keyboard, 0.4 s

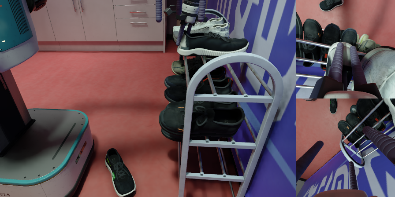R 86 120 624, 0 100 0, 11 0 99, 116. L 133 282 886, -21 98 3, -36 -11 93, 22. Camera 955, -2 54 84, 100 3 0

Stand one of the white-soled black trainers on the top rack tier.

L> a1 f8 s1 x22
